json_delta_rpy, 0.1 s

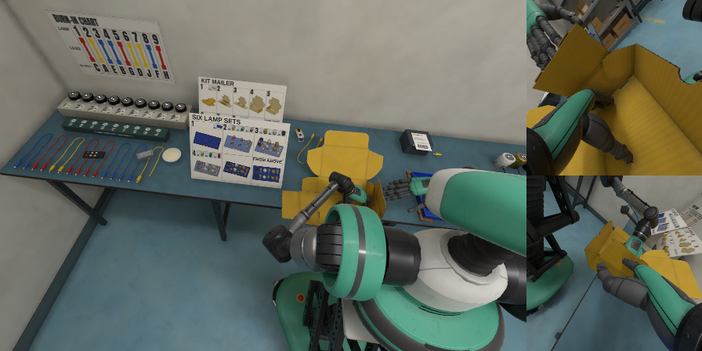R 379 -170 919, 0 0 -100, -3 100 0, 60, tips 73 71 89, 26 141 100, 6 152 104, -18 147 95, -40 123 85. L 387 23 814, 11 -2 -99, -5 100 -3, 96, tips 15 12 123, 21 -106 124, 4 -106 125, -12 -107 122, -28 -105 102. Base. Camera -171 385 1746, 58 4 -82, 13 -99 5

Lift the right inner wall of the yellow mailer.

{"right": {"position": {"x": -0.5, "y": 1.4, "z": 0.2}, "grip": 0.64}}
